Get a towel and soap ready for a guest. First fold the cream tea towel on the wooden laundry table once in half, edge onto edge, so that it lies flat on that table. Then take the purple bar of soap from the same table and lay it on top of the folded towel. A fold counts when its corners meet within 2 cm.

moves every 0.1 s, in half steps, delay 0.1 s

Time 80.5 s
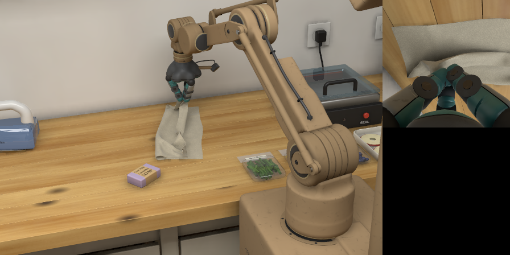C526 R485701716500600500449500414000t500496616i509505620m488507621e530618622

R470466509507506503500
R469462511507508503500
R467460512507510505500
R467460512507508505500
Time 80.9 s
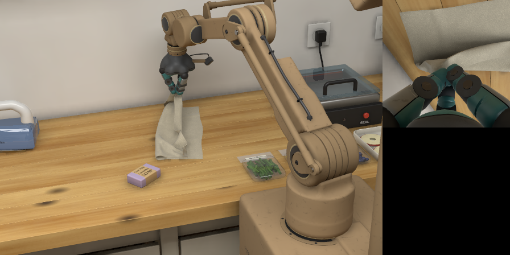C526 R479695718498600505445503416000t500496616i509505620m488507621e529618621

R466462509508510506500
R464464508508512506500
R462466508508512508500
R461470509508512508500
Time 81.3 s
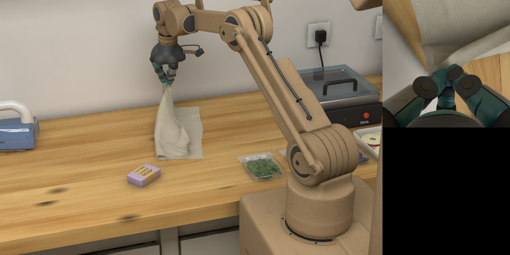C526 R471686720495599510439505421000t500496616i509505620m488507621e526618620

R462484512506514507500
R461502516506516507500
R465522520506516507500
R476534520504516506500
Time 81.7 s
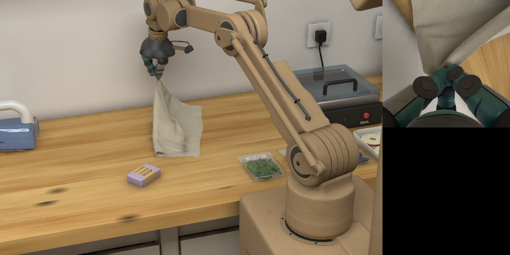C526 R463683723491598515430505428000t500496616i509505620m488507621e523622621

R490536518502514505500
R498530514500510504500
R503516508499506502500
R501504503
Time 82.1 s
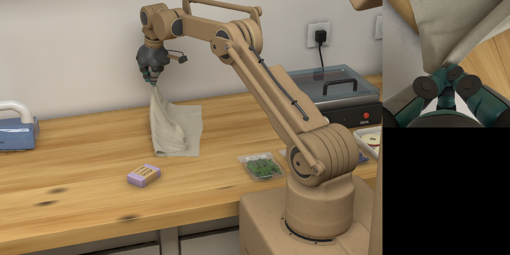C526 R459690727490598518424504435000t500496616i509505620m488507621e521628624

hold
hold
hold
hold
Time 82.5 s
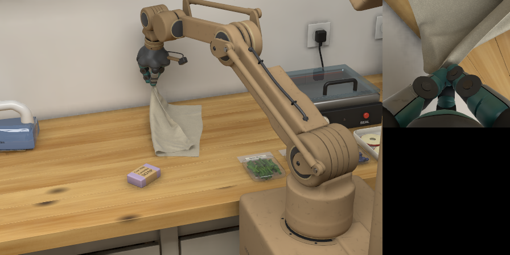C526 R460691727489598518423503437000t500496616i509505620m488507621e521629625

hold
R516508503500506500500
R530516506499510502500
R537518510499512502500
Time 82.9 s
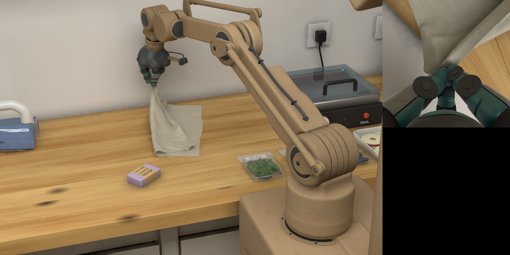C526 R461692727490598518422503438000t500496616i509505620m488507621e522628624

R538520508499516502500
R541522507497518501500
R543522506497518501500
R541522505497518501500
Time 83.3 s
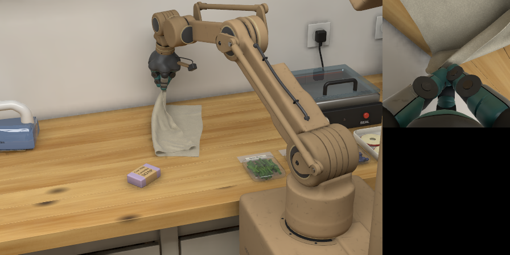C526 R469696729490598518415501447000t500496616i509505620m488507621e525626625

R540522504496520500500
R537524505495522502500
R535526504497522503500
R533524503497518501500
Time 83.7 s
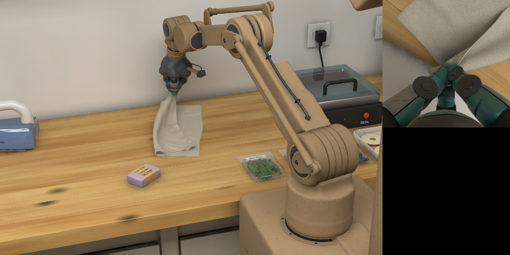C526 R478702730492598517408499461000t500496616i509505620m488507621e528625626

R528518501497516501500
R515510500
hold
hold
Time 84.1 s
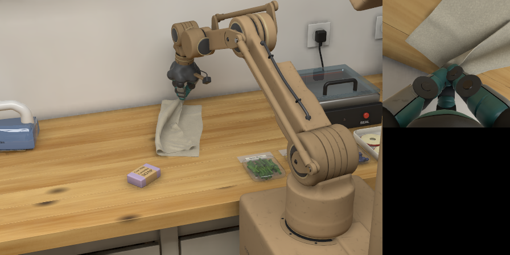C526 R483706731492598516404497471000t500496616i509505620m488507621e530624627

hold
hold
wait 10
R507510503497514497500
R515520506492526492500
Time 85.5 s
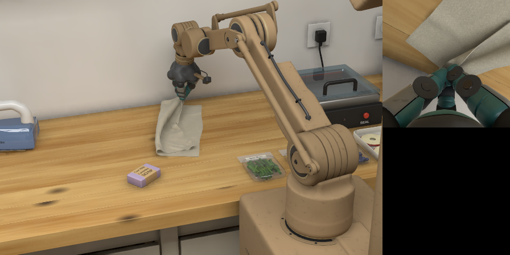C526 R484706731493598516404498472000t500496616i509505620m488507621e530625627

R515526506492530492500
R515526506492530494500
R514526504492530494500
R511524505493528495500
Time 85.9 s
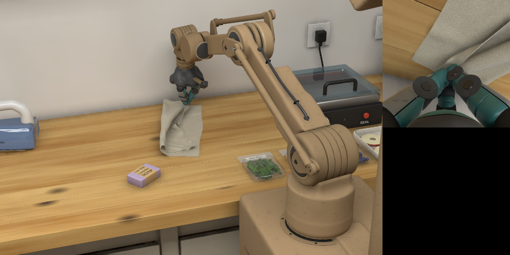C526 R487712732501599510400501495000t500496616i509505620m488507621e529631630

R506514502497516497500
hold
hold
hold
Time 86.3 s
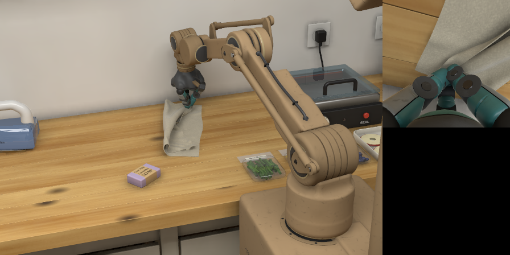C526 R488714733504600508400504505000t500496616i509505620m488507621e529635632

hold
hold
Rt500511490i482490482m521488480
R501498503t500496499i497498495m505497493
Rt500480504i516509500m487508499
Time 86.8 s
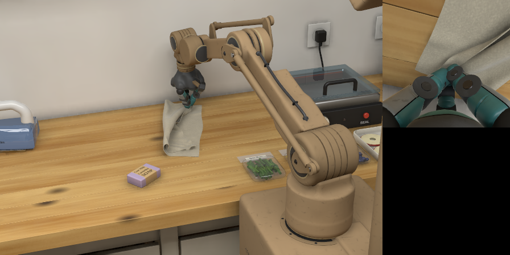C526 R488714733504600508400504504000t500496616i510505620m488507621e529635632

R502498501t500468505i523513500m480512500
R502498501t500467503m476514499
R504498502t500482500m483510499
R503500503t500491499m492505499
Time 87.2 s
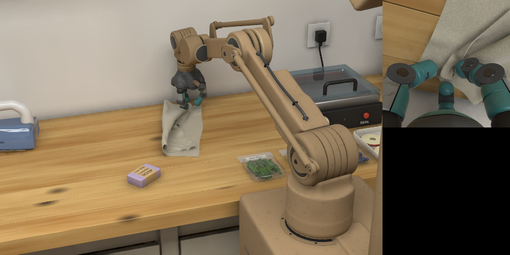C526 R488714733504600508400504504037t500471620i525514620m475515620e529636632

R503500503t500497500
R503500503
hold
hold
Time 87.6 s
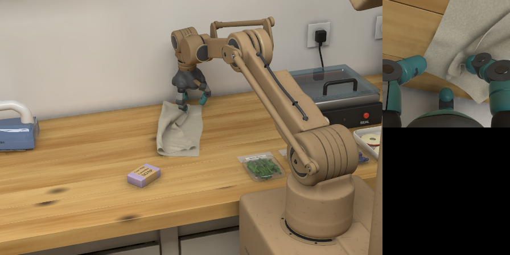C526 R489714734504600508400504504055t500462619i532519620m467519619e529636633

hold
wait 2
R499494497502518501500
R500490496506536501500
R498490495508550501500
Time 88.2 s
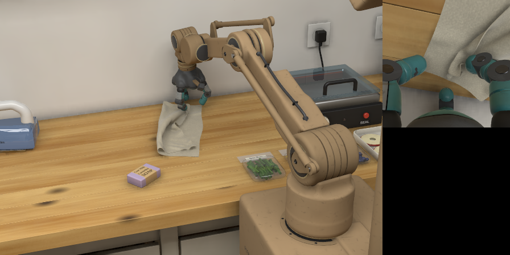C526 R489713734504600509401503514056t500462619i533519620m467519619e529636632

R498490495508558501500
R494494498507560499500
R493500501505560498500
R492504503505554498500
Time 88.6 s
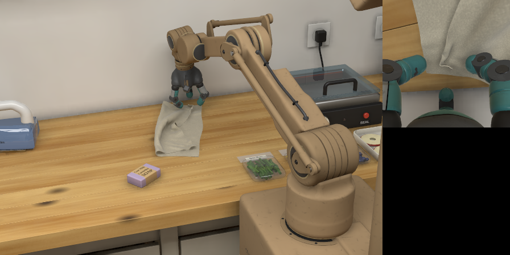C526 R488712733509599512416501554056t500462619i533519620m467519619e528634631

R496504500505548498500
R503508499503538497500
R511510500503526497500
R523508503501514498500
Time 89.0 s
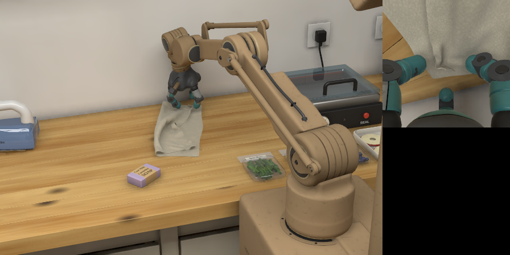C526 R488714733515598511438501578056t500462619i533519620m467519619e526638632

R529502504
R532500507
R532500507
R534500506
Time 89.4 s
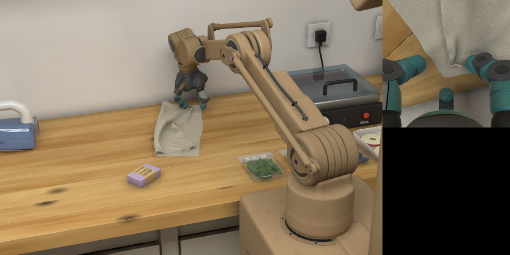C526 R494715734516598510441501581056t500462619i533519620m467519619e528637632

R534498506
R533498505498500499500
R533498505
R533496505500502500500
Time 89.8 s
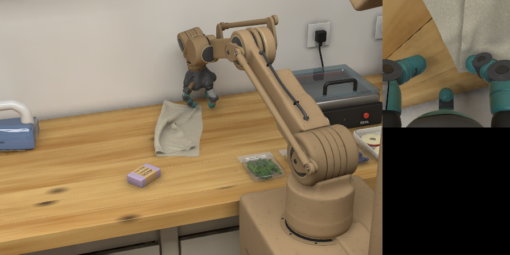C526 R501715736516598510441502581056t500462619i533519620m467519619e531635633

R532490503499506502500
R525484498498514504500
R518478493500520504500
R509476484499522506500
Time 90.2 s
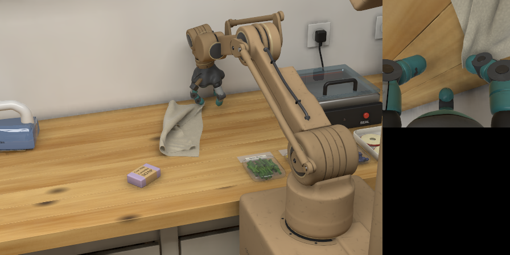C526 R507712736515599508447501585056t500462619i533519620m467519619e534633633

R499476478499522508500
R495476476501524509500
R497478477499524508500
R498486484498514506500
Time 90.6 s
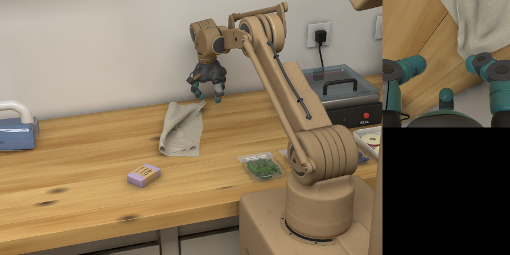C526 R507707731510599506463498593056t500462619i533519620m467519619e536626630

R500494496499504502500
hold
hold
R507514503502500496500
R513530506505500493500
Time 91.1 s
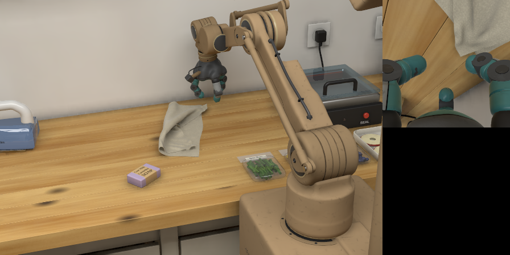C526 R507706730509599505467498594056t500462619i533519620m467519619e537624629

R515536506506500492500
R513536506506500492500
R509532504
R506524502
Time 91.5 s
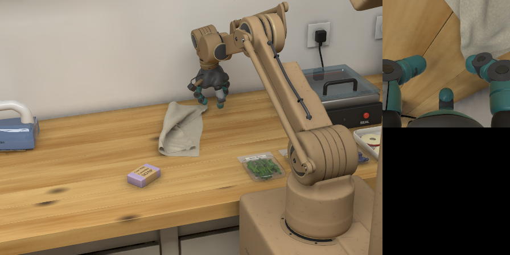C526 R510713731514599509467497594056t500462619i533519620m467519619e536626630

R504512502
hold
hold
R500500500i500500499
R498500506
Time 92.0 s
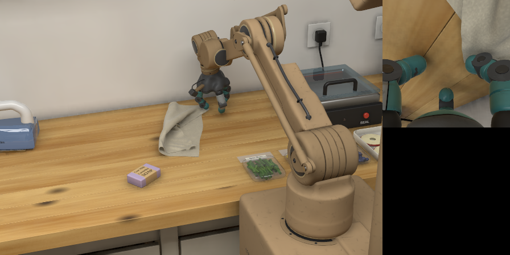C526 R511716732515599509467496594055t500462619i533519620m467519619e536628631

R497502512i501500499
R496502515i501500500
R497502516
R497502516
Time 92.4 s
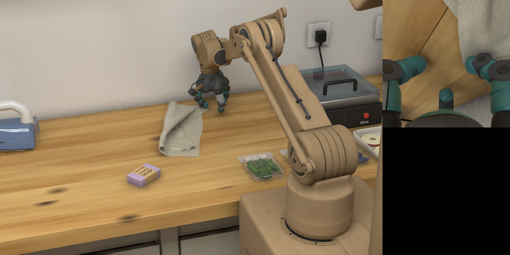C526 R510717734515599509467497594055t500462619i532519619m467519619e536631632

R497502516i501501501
R496502515
R496502514
hold
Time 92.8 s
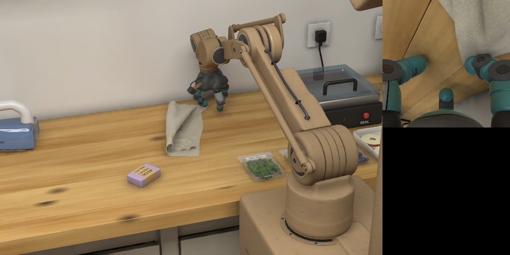C526 R509717738515599509467497594055t500462619i532518619m467519619e535635634

Ri503502502
hold
Ri504502502
hold
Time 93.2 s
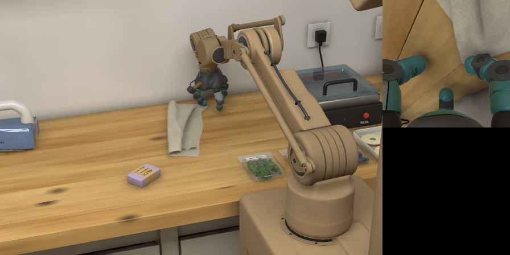C526 R509717738514599509467496594055t500462619i532518619m467519619e535636635

hold
Ri504503502
R499500502t500502500i499500501m502499500
R499494502t500504500i497498500m504498500
R501484498501498498500t500504500i496498500
R499466491t500504500i495497500m504498500
R494456473499490502500t500504500m504498500
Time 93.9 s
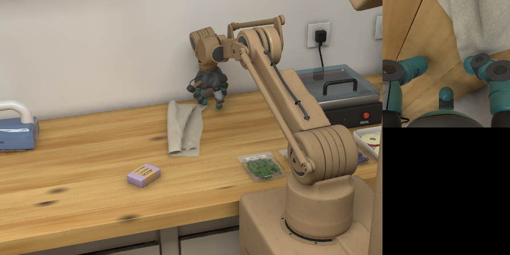C526 R509715739515598509466496594050t500465619i530517620m469518619e535635634

R486456442495474502500t500504500m504498500
R481462413491460501500t500504499i494497497m505497498
R474470398490452502500t500500501i499499500m501500500
R474478393490450502500t500501500i498499499m501499500
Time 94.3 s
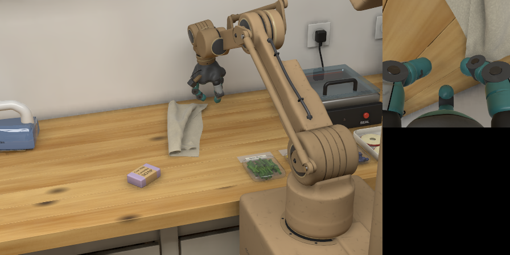C526 R506706727513599509450499587041t500469619i526515620m473516619e536621626

R473484390490450502500t500505498i493496497m507496497
R474488389490448502500t500501500i500500501m499500501
R474492389490448502500i502501501m499500501
R474498389489450504500
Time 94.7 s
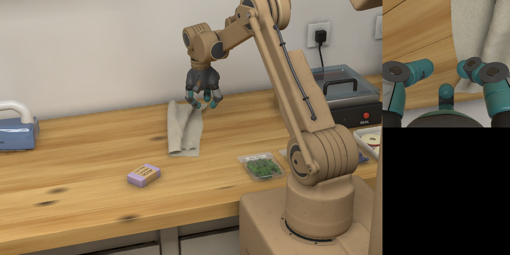C526 R501703707508599507425502566034t500471619i523513618m476514618e536605612

R473502390491450505500
R475506396492450503500
R478510405494456504500
R480514420494462504500
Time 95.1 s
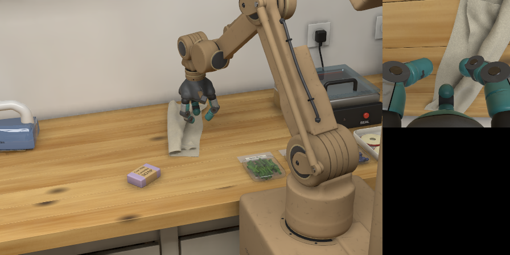C526 R495703680503600503404502528039t500470619i526515620m474515620e537596600

R484512436494470504500
R489510456497480503500
R493506480499490502500
R500500496
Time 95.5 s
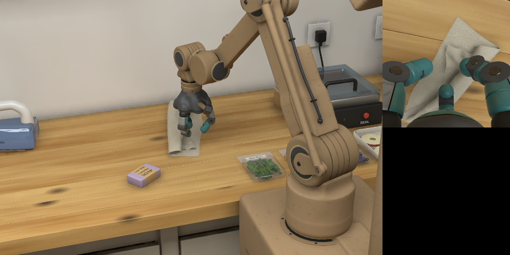C526 R491706666500600501400500506039t500470620i526515620m474515620e537592594

hold
hold
R500502500499530497500t500497500i502501500m497501500
R500504500501562494500t500495500i505503500m495503500
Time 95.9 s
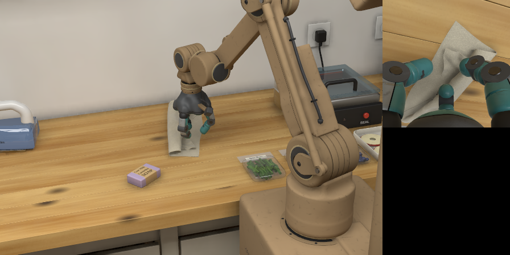C526 R491706665500600501400500504039t500470620i526515620m474515620e537592594

R500504500503576493500t500495500
R500504500503582493500
R500506500504584495500
R500506500505584493500
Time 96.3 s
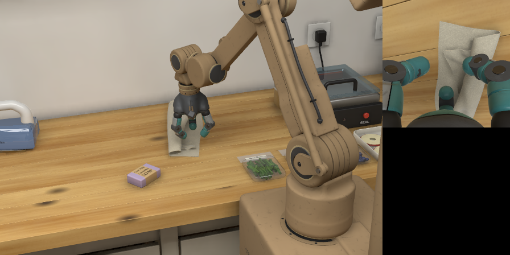C526 R491707665505600501416504555048t500465620i530517620m470517620e536593595

R501504498507586494500
R500504500508586492500
R500504500509584493500
R500506500509582493500
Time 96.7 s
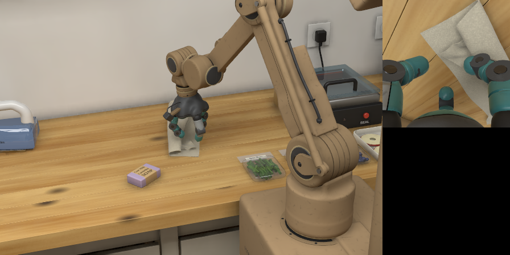C526 R491708665511599500467503594050t500465620i531518620m469518620e534595596

R500504500511582494500
R500506500513580495500
R501516498511564496500
R501526498506542496500
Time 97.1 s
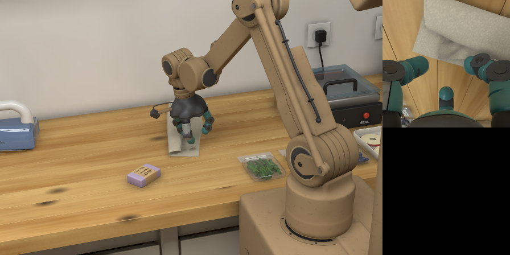C526 R491710665516599501528495596050t500465620i531518620m469518620e532596597

R500530500503520497500
R500526500
R500516500
hold
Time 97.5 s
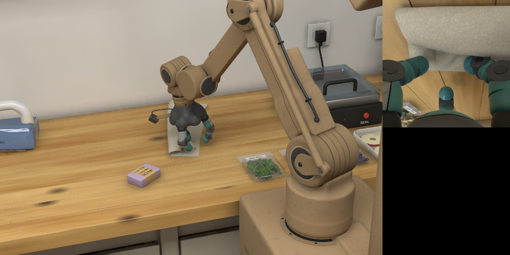C526 R491715665518598501546491589050t500465620i531518620m469518620e529599600

hold
hold
R498500504t500503500i497498500m503498500
R498500506499500502500t500505500i495497500m504497500
R498500506t500505500
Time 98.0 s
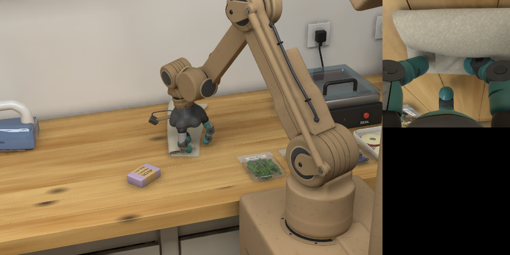C526 R491716665518598501545491589050t500465620i531518620m470518620e529599601

R498500506t500505500i495497500m505497500
R496500505t500505500i495497500m505497500
R496500505t500505500i495497500m505497500
R498498506t500505500i495497500m505497500
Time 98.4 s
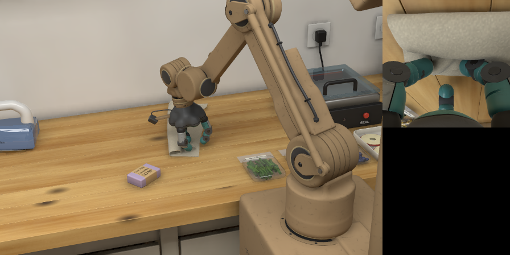C526 R490716666517599500545492589038t500471620i525515620m474515620e529600601

R497498507t500505500i495497500m505497500
R497500507t500505500i494497500m505497500
R496500505t500505500i493496503m506496503
R496500505t500505500i493496502m507496502
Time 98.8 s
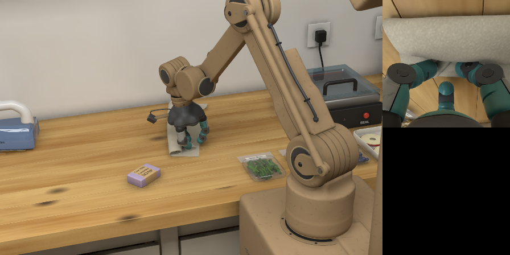C526 R490716668517599500545492589026t500477620i520512620m479512620e528601602

R496500505t500506500i493496500m507496500
R498502506t500506500m507496497
R498502506t500506500i497498499
R498500506t500506500
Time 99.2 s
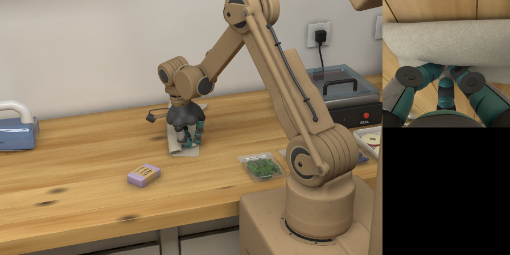C526 R489716669517599500545492589012t500483620i513508622m485508622e528601603

R496500505t500506499
Rt500506498
Rt500505497
Rt500505497i502501501
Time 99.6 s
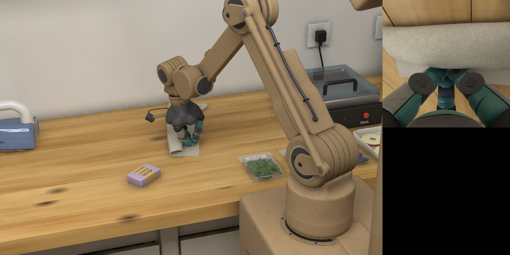C526 R488717670517599500545492589005t500488620i511507621m488507621e527602603

Rt500504498i503502502m497502502
hold
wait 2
Rt500502499
hold
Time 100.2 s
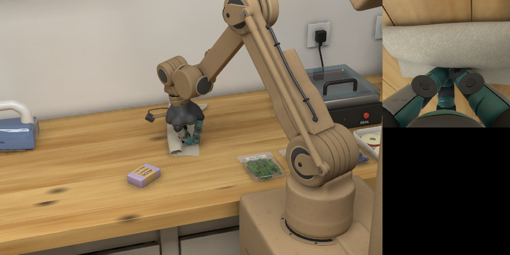C526 R488717670517599500545492589006t500493618i513508622m485509623e527602603

hold
Rt500503498i496498498m506497497
R500500500503502499500t500510493i486492490m517490489
Rt500516487i477487480m525486479
R500500500500500500500t500518484i474485476m524486477
Rt500519483i474485475m522487477
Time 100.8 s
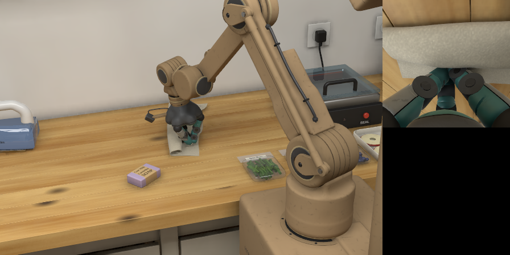C526 R488717670518598501546491588000t500493618i512507621m491505620e527602603

hold
R501496498
R503490499
R503486499
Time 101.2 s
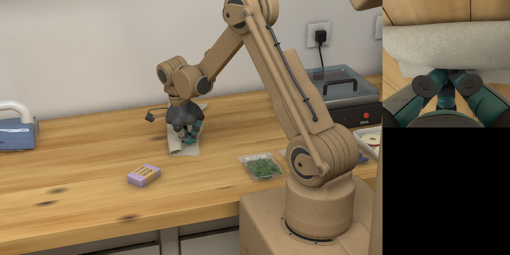C526 R488716670517598501546491588000t500493618i511506621m492505619e527602603

R501482498
R502480496
R503478493
R501478492
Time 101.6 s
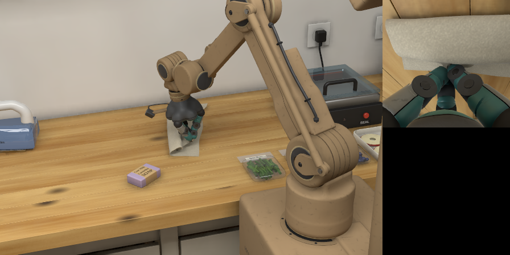C526 R488713669517598501546491588000t500493618i511506621m492505619e529600601

R499482491
R501490494
R501496498
hold
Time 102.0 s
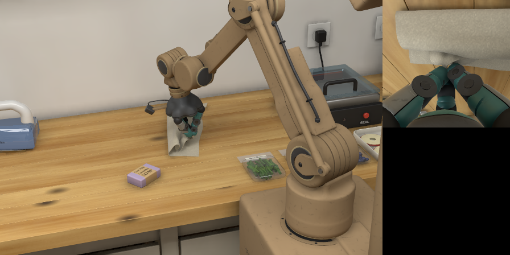C526 R489709668517598501546491588000t500493618i511506621m492505619e530598599

hold
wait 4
R490482498m521488478
R478466495
R473458493
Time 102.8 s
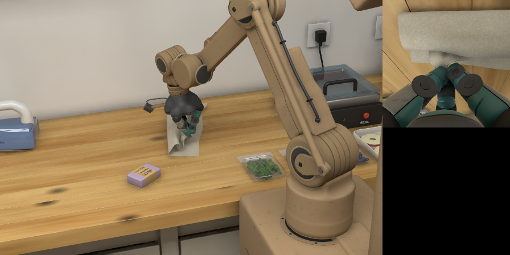C526 R487707668517598501546491588000t500493618i511506621m492505619e530597598

R468458493
R464462498
R459466500
R455472503
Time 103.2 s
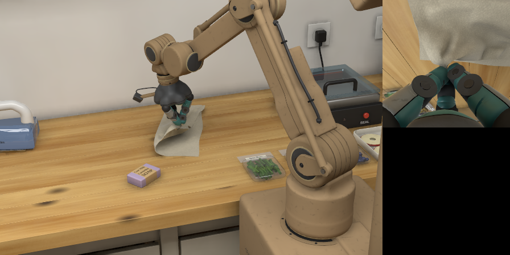C526 R480698667518598501546491588000t500493618i511506621m492505619e530595595

R453478504
R456486505
R463492506
R479496504
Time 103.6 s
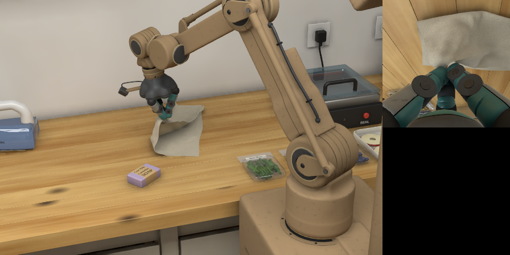C526 R470694668518598501546491588000t500493618i511506621m492505619e526597595

R493498501
hold
hold
hold
R517502492500506500500
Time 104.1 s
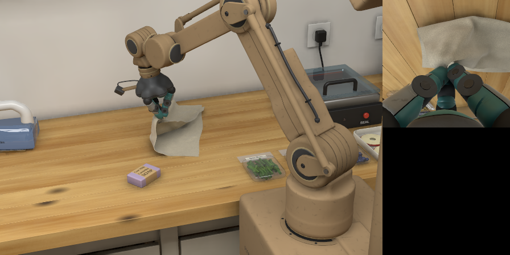C526 R468694668517598501546491588000t500493618i511506621m492505619e525598596

R530504485499512502500
R538506482499516502500
R539508480500518500500
R537514479500516500500
